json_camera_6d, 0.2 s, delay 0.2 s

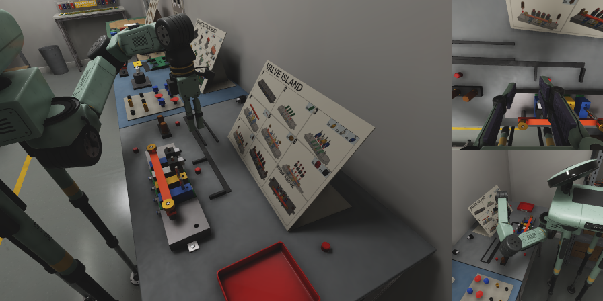R -101 -93 697, 8 77 64, 42 55 -72, 42. Base. Camera 517, -6 -77 -64
{"arm": {"position": [-0.101, -0.093, 0.697], "rotation": [0.903, -0.325, 0.280, 0.422, 0.554, -0.717], "gripper": 0.042}, "base": [0.000, 0.000, 0.000]}

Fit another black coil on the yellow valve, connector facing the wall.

{"arm": {"position": [-0.055, -0.163, 0.777], "rotation": [0.894, -0.363, 0.263, 0.434, 0.557, -0.708], "gripper": 0.042}, "base": [0.000, 0.000, 0.000]}
